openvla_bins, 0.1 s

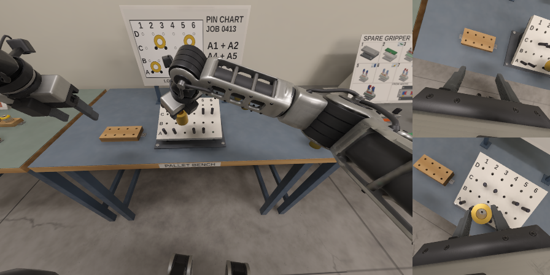R -88 -88 460, -26 21 94, 70 -63 33, 43. L -342 -58 367, -4 34 94, 100 -5 6, 68. Base. Head 6 44. Camera 434, 0 -72 -70

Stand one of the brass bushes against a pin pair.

116 130 131 132 124 123 77 128 128 128 128 128 128 157 128 128 128 128 128
